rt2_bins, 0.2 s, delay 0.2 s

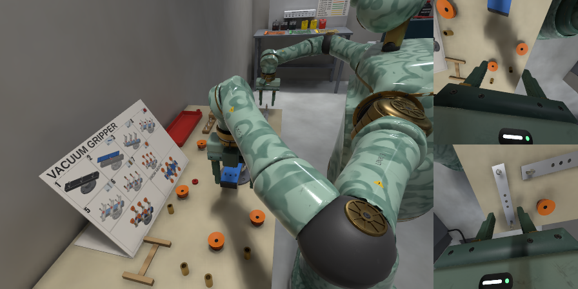R 483 -320 85, 0 0 -100, 98 21 0, 48. L 362 356 182, 0 -1 -100, -98 -22 0, 74. Base. Camera 187 734 566, 41 -72 -55, -89 -46 -7

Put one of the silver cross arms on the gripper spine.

0 128 129 118 128 128 128 144 128 128 128 128 128 128 83 128 128 128
